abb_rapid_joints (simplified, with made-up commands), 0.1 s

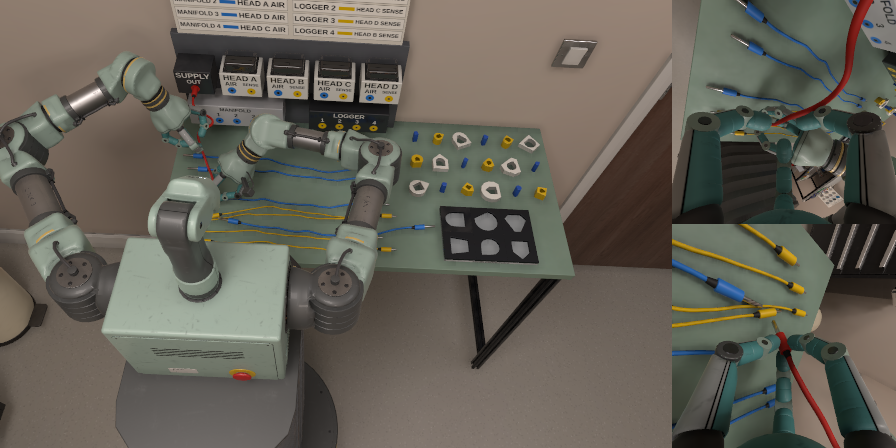R joints 82 19 -93 93 129 -65 0, 436 92 920, -26 59 -76, 22 80 55, 10, tips 0 -14 146, 11 7 146, -10 5 145. L joints 89 42 -77 98 -105 97 -3, 515 129 1022, 0 -42 -91, 87 -45 21, 30, tips 0 23 132, 20 -12 132, -19 -11 132. Torso joints 356. Base. Camera -339 -192 2035, 53 -2 -85, 3 -100 5
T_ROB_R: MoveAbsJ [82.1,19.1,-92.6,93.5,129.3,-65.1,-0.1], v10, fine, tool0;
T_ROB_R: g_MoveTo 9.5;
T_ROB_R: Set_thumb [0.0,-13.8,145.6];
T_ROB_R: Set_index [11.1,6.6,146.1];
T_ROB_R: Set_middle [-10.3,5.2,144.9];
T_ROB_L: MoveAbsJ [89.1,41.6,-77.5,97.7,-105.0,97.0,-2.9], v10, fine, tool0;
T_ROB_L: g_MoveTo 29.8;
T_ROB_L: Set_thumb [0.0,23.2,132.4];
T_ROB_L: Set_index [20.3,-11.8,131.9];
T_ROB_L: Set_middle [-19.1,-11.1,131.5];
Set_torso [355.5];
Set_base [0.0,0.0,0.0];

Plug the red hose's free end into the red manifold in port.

T_ROB_R: MoveAbsJ [88.6,16.0,-96.1,95.1,126.2,-68.0,2.0], v300, fine, tool0;
T_ROB_R: g_MoveTo 0.0;
T_ROB_R: Set_thumb [0.0,-1.2,139.3];
T_ROB_R: Set_index [-7.0,-4.1,134.6];
T_ROB_R: Set_middle [4.7,-1.9,135.8];
T_ROB_L: MoveAbsJ [93.2,44.0,-77.2,98.7,-103.9,101.3,-2.8], v200, fine, tool0;
T_ROB_L: g_MoveTo 49.4;
T_ROB_L: Set_thumb [0.0,38.2,134.4];
T_ROB_L: Set_index [27.0,-15.6,132.9];
T_ROB_L: Set_middle [-26.0,-14.7,132.3];
Set_base [0.2,0.1,0.0];
